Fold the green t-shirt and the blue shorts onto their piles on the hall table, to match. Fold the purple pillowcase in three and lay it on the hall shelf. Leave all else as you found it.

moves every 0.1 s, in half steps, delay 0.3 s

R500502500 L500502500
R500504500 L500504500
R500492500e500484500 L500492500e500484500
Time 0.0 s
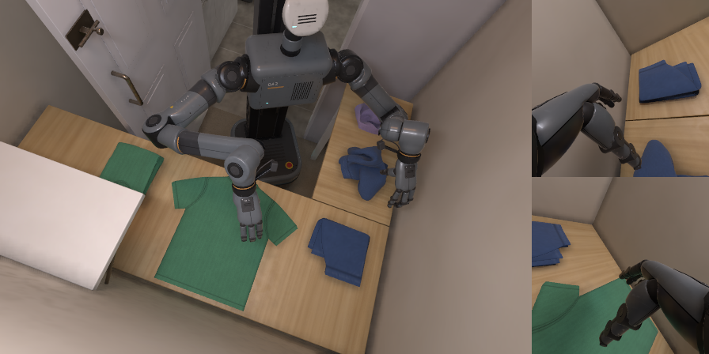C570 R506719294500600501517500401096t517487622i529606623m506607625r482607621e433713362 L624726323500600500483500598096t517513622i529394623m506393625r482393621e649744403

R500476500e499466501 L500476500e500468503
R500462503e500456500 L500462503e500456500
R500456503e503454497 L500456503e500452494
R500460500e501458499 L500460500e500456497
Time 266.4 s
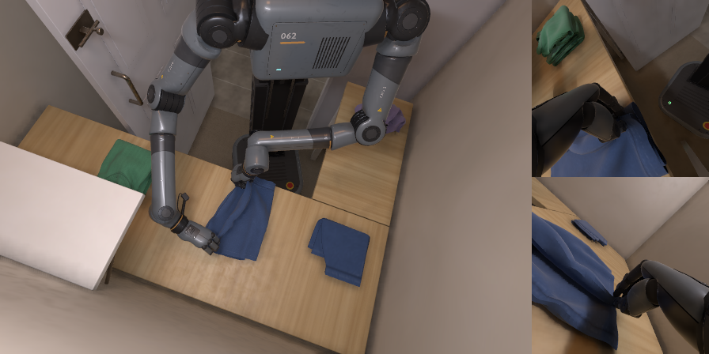C570 R473764279532590472580458457000t517543622i524558625m506555624r487551621e441687377 L505763339538592486590460483000t517458621i524443624m506444623r487448621e592688358

hold
hold
hold
R499500501500500503500 L500504500
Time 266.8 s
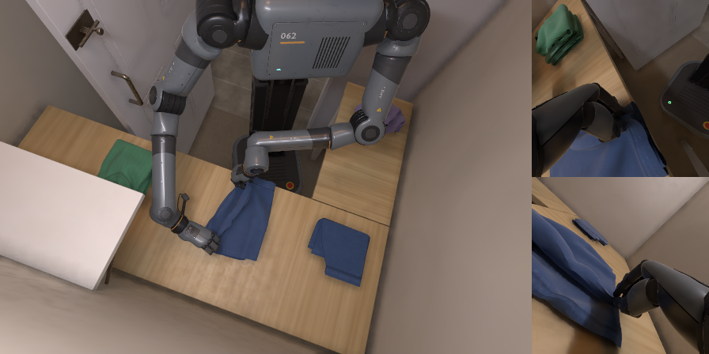C570 R473765279533590471580457457000t517543622i524558625m506555624r487551621e443688376 L505763339538592486590460483000t517458621i524443624m506444623r487448621e592688358

R499492501500500506500 L501502501
R497482503497502508500 L501498501
R497472506495504513500 L503494500
R498468507497502514500 L503492500
R498468507497502514500 L501492499
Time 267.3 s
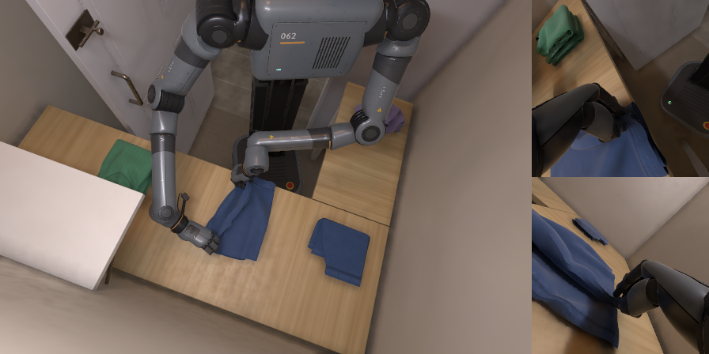C570 R473764279531591471581459457000t517543622i524558625m506555624r487551621e441687377 L505763339537592486590461483000t517458621i524443624m506444623r487448621e592688358

R496476504495502510500 L501496499
R493488504496502507500 L500500500
R490500504496502504500e487490510
R489510505496502504500 L496508501
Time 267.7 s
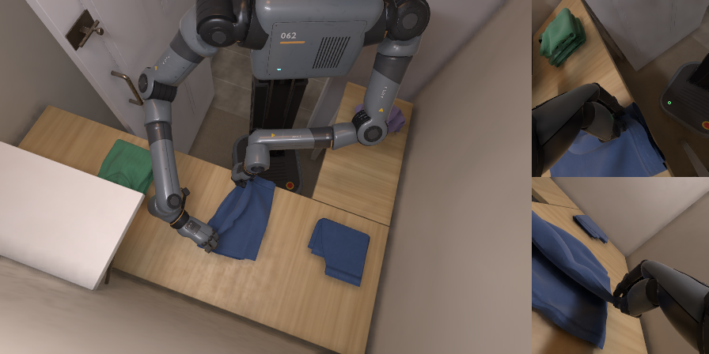C570 R472755280521593468583466456000t517543622i524558625m506555624r487551621e435683384 L505759339537592486590461483000t517458621i524443624m506444623r487448621e593687357

R484516504 L494512503
R483518505497500500500 L493514504
R484522507497500500500 L494516503
R486524505 L496516501
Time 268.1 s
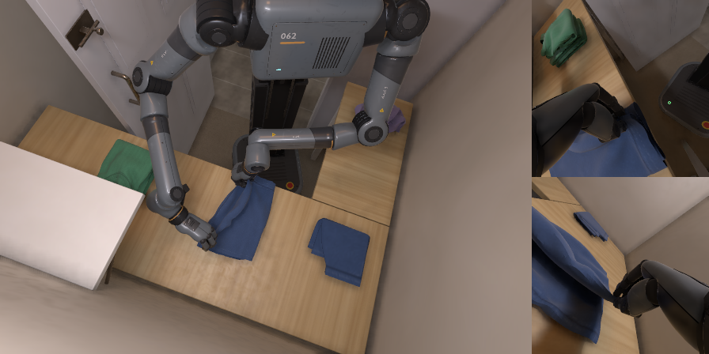C570 R469753281516592465584469456000t517543622i524558625m506555624r487551621e432681387 L505759339537592486590460483000t517458621i524443624m506444623r487448621e593688357

R489524502499500499500 L496516501499500499500
R491526503 L496516501
R491532503499500496500 L496516501500500497500
R492536500497502494500 L497518503
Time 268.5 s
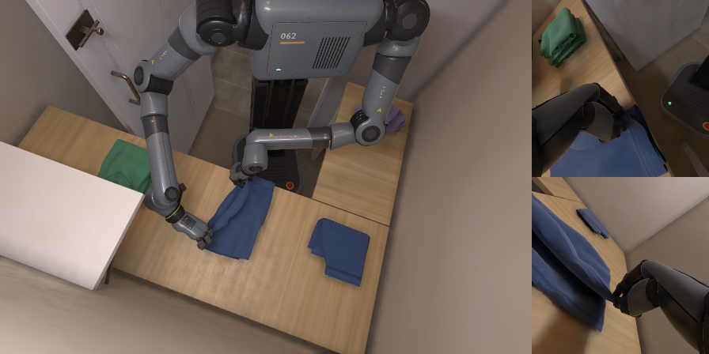C570 R466756282516592463584468456000t517543622i524558625m506555624r487551621e433682388 L504760339538592486590460483000t517458621i524443624m506444623r487448621e592688358

R492538500497502494500 L499518501499500499500
R493534501499500496500 L499518501497500497500
R496526501499500496500 L499514501
R497522500 L499512501
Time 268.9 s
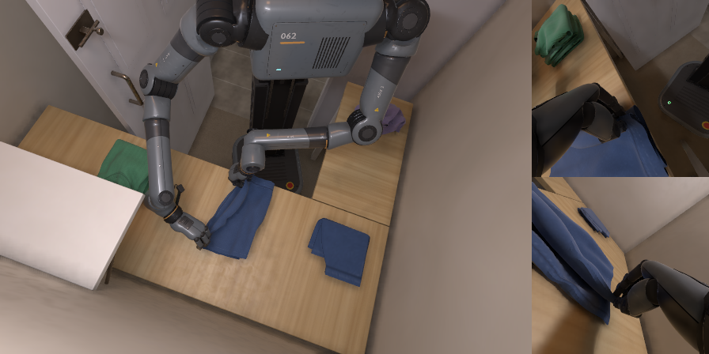C570 R464761282518591462583465457000t517543622i524558625m506555624r487551621e436685387 L503762340539591486589459483000t517458622i524443624m506444623r487448621e589688358

hold
hold
hold
R500508500
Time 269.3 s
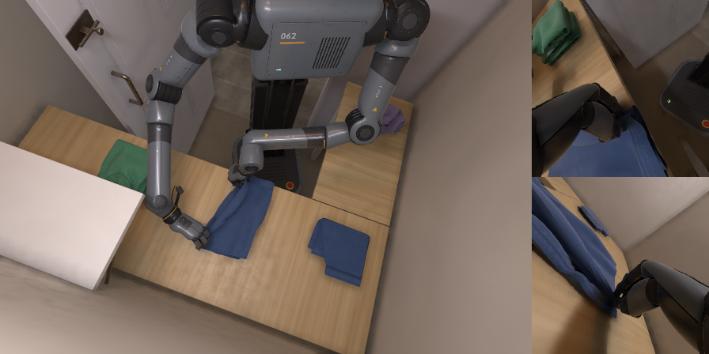C570 R463766282521590461582462457000t517543622i524558625m506555624r487551621e439687385 L502764340540590485589457483000t517458622i524443624m506444623r487448621e588688359

hold
Rt500502499i500495499m500499500r500501500 L500508500t501490496i499508497m500503499r500499500
R497506500t500496500i500499499m500502500r500505500 L497508500t500501500i500501499m500498500r499494500
R494506503t500489501i500505500m500508500r499508500 L493506501t500510502i500495500m500494501r499492499
R493506504t500493501i500502500m500504500 L491504503i500497500m500496501r499493500
R490506504t500490501i501507501m500507501r499509500 L490502504t500514502i501491501m500492501r499491500
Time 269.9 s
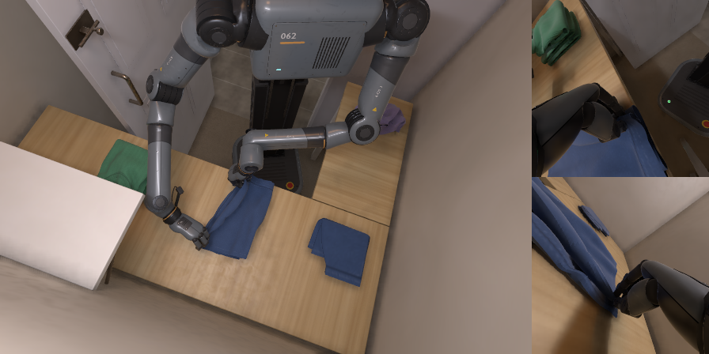C570 R463766282521590461582462457000t517543622i524557625m506555624r487551621e440687384 L502764340540590485589457483000t517458622i524443624m506444623r487448621e588688359

R490504504t500496500i500503500m500503500r500505500 L490502504t500505501i500497501m500497501r500496500
R489502505t500492500i501508500m500508500r499509500 L490502504t500507500i501493500m500493500r499493500
R487502504t500498500i500502500m500502500r500502500 L490500504t500501500i500499500m500499500r500498500
R487500504t500494500i501506500m500506500r499506500 L490500504t500506500i501494500m500494500r499494500e492490488
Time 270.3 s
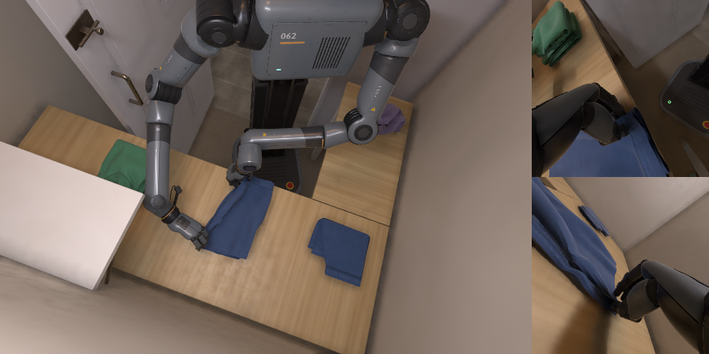C570 R461766283521590461582462457011t517533623i525561625m506561624r486560621e439687385 L501763340540590485589457483014t517468624i525438624m506438625r486438621e586688359

R486496505501500501500t500497500i500502500m500502500r500502500 L487498504t500502500i500498500m500498500r500498500e492486483
R484490507503502503500t500492500i501507500m500507500r499508500 L486494505500498503500t500507500i501494500m500493500r499494500e493488484
R486486508503502506500t500497500i500502500m500502500r500502500 L484492507t500501500i500499500m500499500r500499500e496490487
R487486510503502506500t500494500i501505500m500505500r500505500 L489490505500496503500t500505500i500495500m500495500r500495500
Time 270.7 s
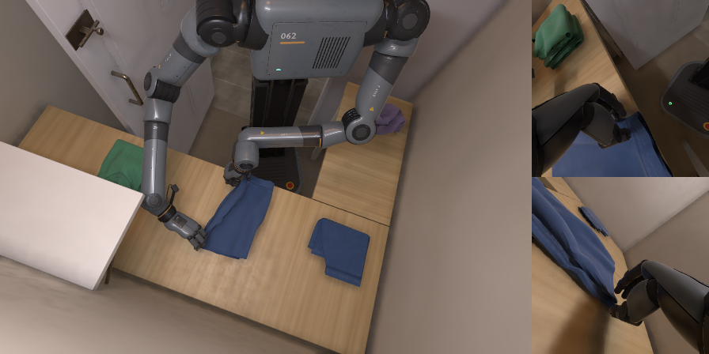C570 R459764284521590461582462457023t517527623i525567625m506567624r486567621e438686386 L498762341540590485589457483024t517474624i525433625m506433625r486432621e585687358

R491488511503504506500t500498500i500502500m500502500r500502500 L491488503500496506500t500501500i500499500m500499500r500499500
R494488514504508504500t500496500i500504500m500504500r500504500 L500490500501494507500t500504500i500496500m500496500r500496500
R501490518506510503500e478476526 L508488500503490509500t500502500i500499500m500499500r500499500
R505490526507512502500e475470532 L517484498502488514500t500503500i500497500m500498500r500497500
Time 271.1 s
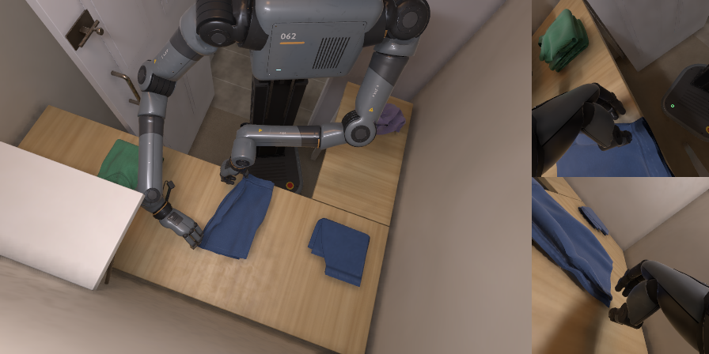C570 R455760285517591462582466455034t517521623i526572625m506572624r485572621e434683389 L495758342539591486590459485033t517478624i526428625m506428625r485428621e584685355

R507488534508516500500t500498500i500501500m500501500r500501500 L523482498502486517500
R510488540508518500500i500501500m500501500r500501500 L528482498504482519500t500502500m500498500
R512486541510520499500i500501500m500501500r500501500 L533482500502482520500i500499500r500499500
R513488543511520498500 L534484501502482520500
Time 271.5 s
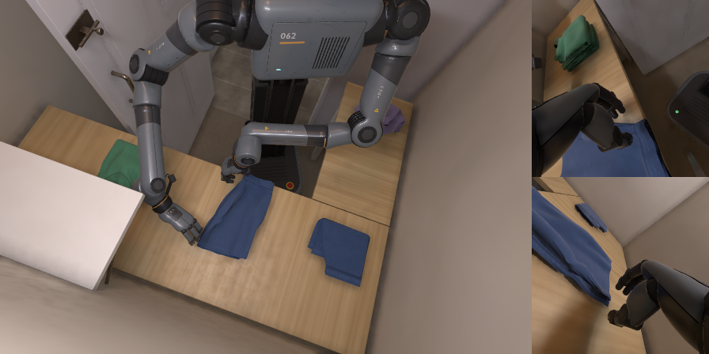C570 R455755291512593466579471446042t517518623i526576625m506576624r485576621e428676398 L497753342531594490594468492040t517482624i526425625m506425625r485424621e593686356

R512490541510520496500i500501500m500501500r500501500 L533484500502482520500t500501500i500499500r500499500
R510492537507518496500 L530488497502484517500
R509494533506516497500 L527494497501488516500
R506498524506512497500 L519498496500490511500
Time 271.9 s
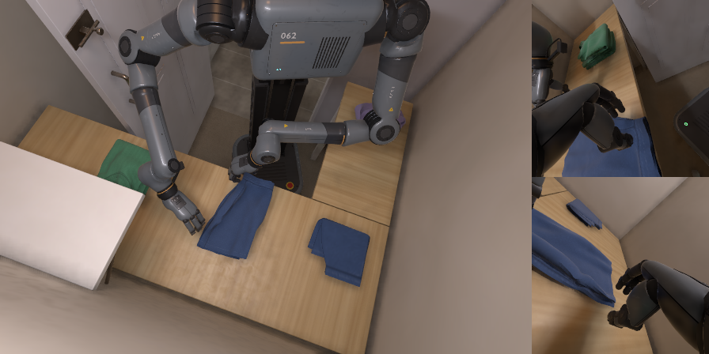C570 R457751299508596471571474434044t517517623i526577625m506577624r485577621e424670404 L503748342519598495598481503043t517483624i526423625m506423625r485423621e604688360

R504504516504506499500 L510500499501494507500
R501508507 L504504499500498503500
R500508500500502500500
L500510500
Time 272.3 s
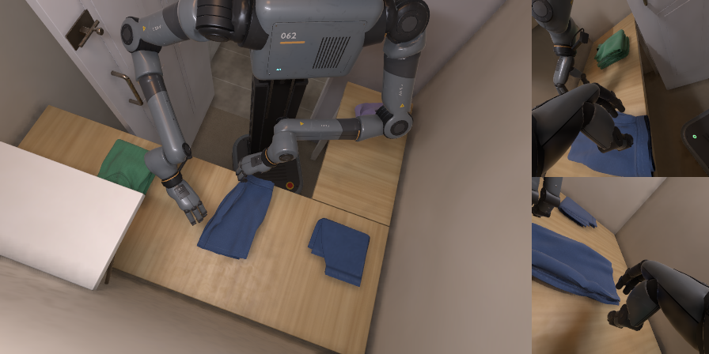C570 R459748306507597475561476425044t517517623i526577625m506578624r485578621e425669413 L508744342508600497599493513044t516484624i526423625m506423625r485423621e615689366

hold
hold
hold
hold
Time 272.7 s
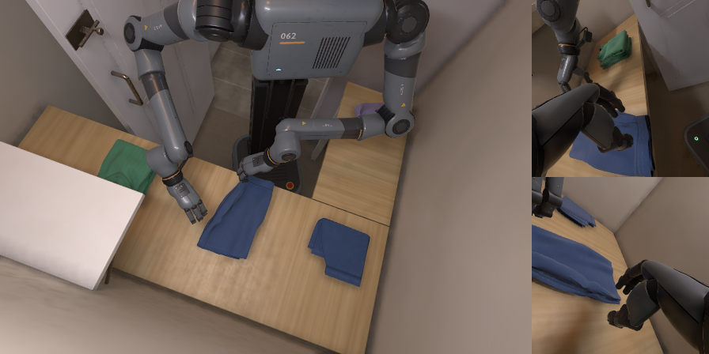C570 R459748307507597476560477424044t517517623i526577625m506578624r485578621e426669415 L508744341506600497599494514044t516484624i526423625m506423625r485422621e616689367

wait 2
R506508503501502499500 L504508499501498501500
R513508507503504500500 L510506496m500499500
R519510515504506499500 L519506493501496501500
R523512519504508499500t500501500i500499500r500499500 L526504489501494501500
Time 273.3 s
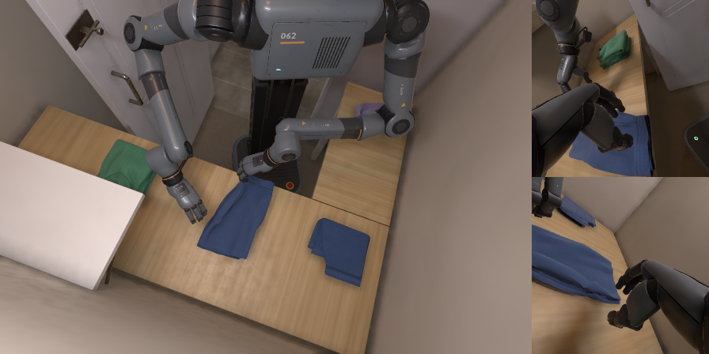C570 R459748307507597476560477423044t517517623i526577625m506578624r485578621e427670415 L508744342506600497599494514044t516484624i526423625m506423625r485422621e616689367

R530512524506510500500m500499500 L534504487501492501500
R536512527507514499500m500500501 L540504484501492501500t500501500i500499500r500499500
R540514531509514497500t500504500i500498500m500499500r500499500 L544504480501490501500
R543514531509514497500t500501500i500499500m500498500r500499500 L547506480503488503500
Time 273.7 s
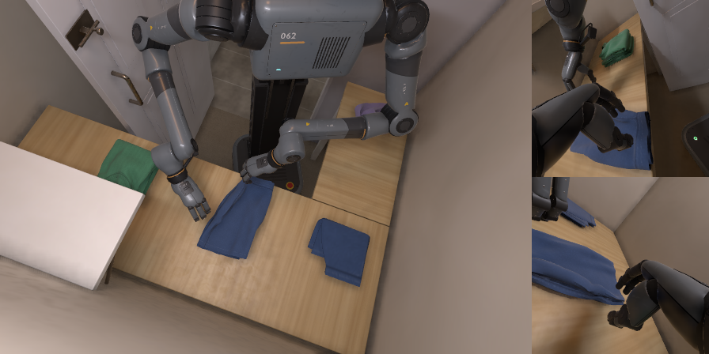C570 R463749310507597479557479420044t517517623i526577625m506578624r485577621e431673419 L512744340505600498598495517044t516484624i526423625m506422625r485422621e619689368

R543514531507514499500t500503500i500497500 L549506479501488504500
R543516531507514499500t500499500i500499500m500499500r500499500 L552504476501488504500t500501500m500499500r500499500
R542514530506512497500 L550502477503488503500
R540514528503512497500t500499500m500499500r500499500 L552502476503488503500i500499500
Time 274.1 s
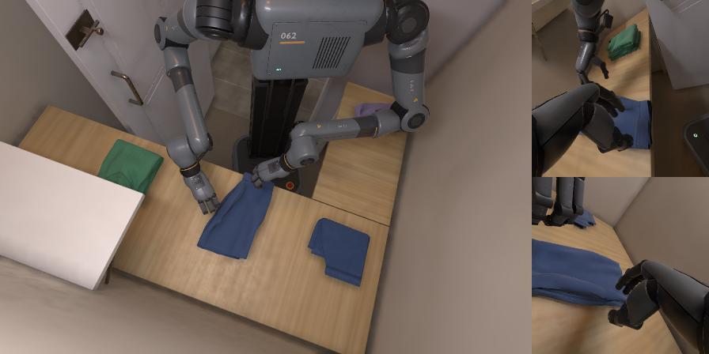C570 R471750316506598484548483414040t517519623i526575625m506577625r485576621e444680428 L522743336504600500597497525046t516484624i526422625m506422625r485422621e627686371

R537516525500510497500 L550502475501486501500
R538516522500508497500 L550504477501486501500t500501500i500499500m500499500r500499500
R537518525500508497500 L547504477500488503500
R540522525500508497500r500499500e543494523 L543504479501488501500i500499500
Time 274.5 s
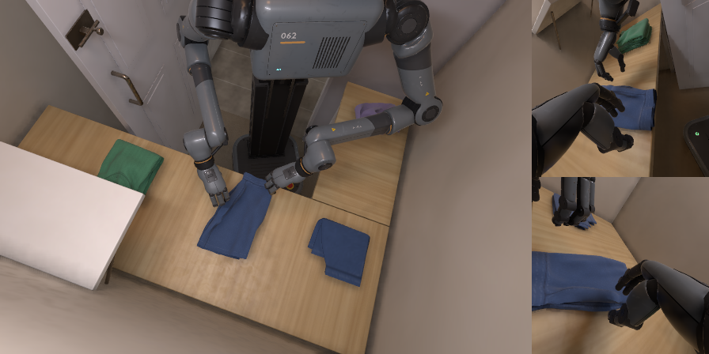C570 R480751323506599487538486409040t517519623i526574625m506575625r485575621e459683435 L533742331500600501594499534047t516485624i526422625m506421625r485421621e636682375

R542524530500508497500t500501500e533492521 L537504481501488501500t501501500
R543524528499506496500t500500501i500499500e531490521 L532504484500490500500t501502500i500499500m500499500r500499500
R543524528499506496500t500501500m500499500e532488519 L527502485500490500500i500499500
R540522528497508497500e533486518 L523502484500490500500t500502500i500498500m500498500r500498500
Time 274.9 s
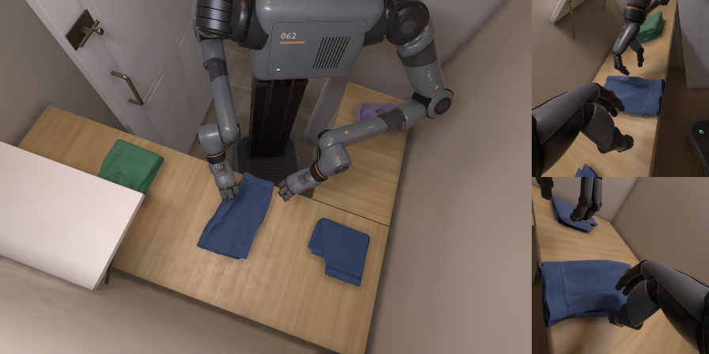C570 R490754329508599487531485406039t517519623i526574625m506575625r485575621e471682442 L544740325498600502590500544048t516486624i526421625m506421625r484420621e643678379

R542522527497508497500e535486517 L520504484500488500500
R542522524497506497500e536488515 L522504482500488500500t500502500i500498500m500498500r500498500
R540520522497506497500e536488512 L520502484500488500500
R538520522497506497500e535488511 L517502486500488500500t500502500i500498500m500498500r500498500
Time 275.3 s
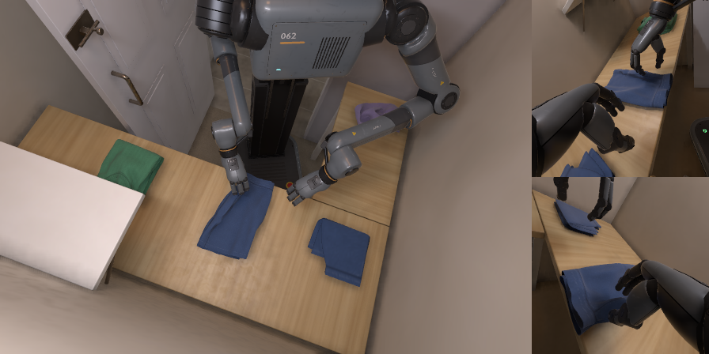C570 R499757336510598485525483405038t517520623i526573625m506574625r485574621e479679446 L550739322498600502586501551052t517488624i527419625m506419625r484419621e646676381

R535520522e537488510 L516502485499490499500
R529520519499504499500r500499500e535488508 L516502485499490499500t500502500i500498500m500498500r500498500
R524518516497504497500t500501500 L513504488500490500500
R519516512 L510504490500492500500
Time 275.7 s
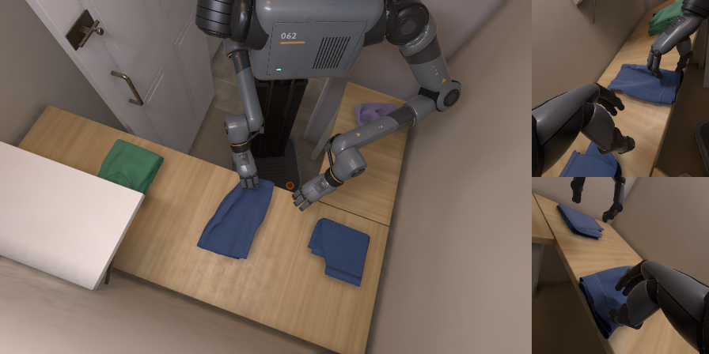C570 R507760340511598482521481404037t517520623i526573625m506574625r485574621e485677448 L554738319498600502581501558055t517489624i527418625m506417625r484417621e646676383

R511512506500502500500e501500501 L506506495
Re480506499
Re469506499
Re468506498
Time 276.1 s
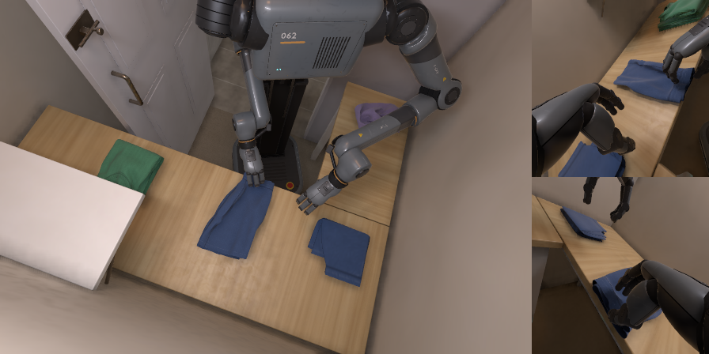C570 R513762343512597481519479404037t517520623i526573625m506574625r485573621e492675449 L557737316498600502577501564058t517491624i527416625m506416625r484416621e647676384

Re468506495 L500508500
R500510500e466506493
Re465506495
R500508500e461508493
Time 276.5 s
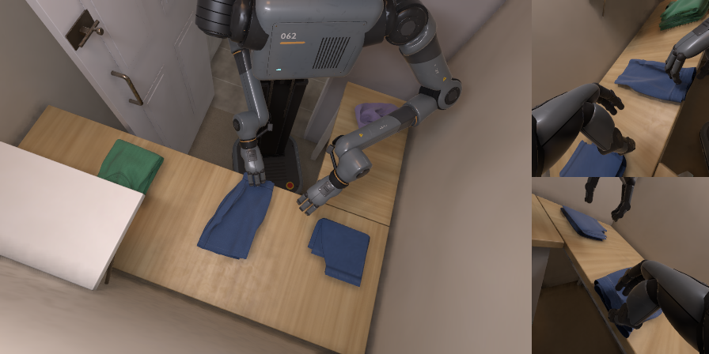C570 R513762344511598481518479404037t517521623i526573625m506574625r485573621e485676449 L557737315498600502577501564059t517491624i527416625m506416625r484415621e647676384

Re455506490
Re448506486
Re438508478
Re426508471
